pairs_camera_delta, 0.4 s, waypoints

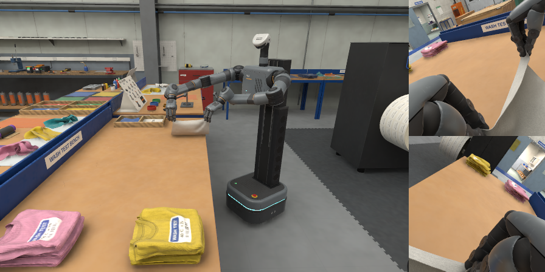R -205 -113 1678, 5 98 21, -9 21 -97, 0, tips 15 44 124, 24 51 125, 6 49 125, -13 47 121. L 16 -114 1688, -31 87 39, 60 -14 79, 0, tips 16 -42 124, 24 -51 125, 6 -48 125, -13 -48 121. Base. Camera 606, 1 -94 -35

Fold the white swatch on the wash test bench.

R: position x=-1 y=+3 z=+3 rotation rx=-0.5 ry=+0.0 rz=-0.1 thumb thumb_x=+3 thumb_y=+18 thumb_z=-6 index index_x=-1 index_y=-11 index_z=-4 middle middle_x=+0 middle_y=-6 middle_z=-3 ring ring_x=+0 ring_y=+0 ring_z=+0 | L: position x=+0 y=+3 z=+3 rotation rx=-0.7 ry=-0.1 rz=+0.0 thumb thumb_x=+6 thumb_y=-33 thumb_z=-17 index index_x=-2 index_y=+22 index_z=-11 middle middle_x=+0 middle_y=+11 middle_z=-6 ring ring_x=+0 ring_y=+0 ring_z=+0 | base forward=+0 left=+0 turn_left=+0.0
